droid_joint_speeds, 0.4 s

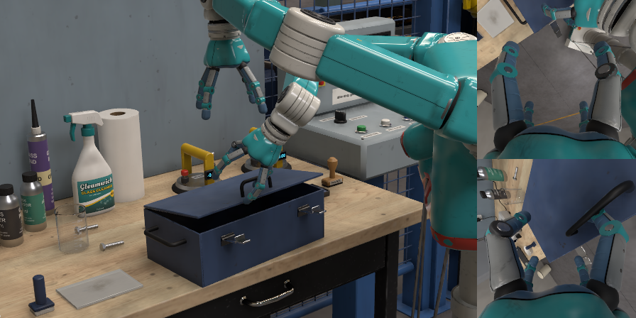R joints 85 39 -82 112 -131 88 143, 500 -103 1097, 61 -9 -78, -50 73 -48, 99, tips 0 -56 123, 59 0 122, 0 56 123, -56 0 123. L joints 112 23 -76 57 -68 104 -59, 486 25 1289, -5 4 -100, -47 -88 -1, 126, tips 0 73 123, 73 0 123, 0 -73 123, -73 0 123. Torso joints 578. Camera 247 1449 1650, 15 -94 -31, -99 -15 -3

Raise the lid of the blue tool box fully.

[0.14, 0.35, 0.29, -0.17, 0.55, -0.28, -0.80, 0.22, 0.000, 0.000, 0.000, -0.003, 0.000, 0.001, 0.000, 0.000, 0.000, 0.000, 0.000, 0.000, 0.00, 0.00, 0.00, 0.00, 0.00, 0.00, 0.00, 0.00, 0.000, 0.000, 0.000, 0.000, 0.000, 0.000, 0.000, 0.000, 0.000, 0.000, 0.000, 0.000, 0.001]
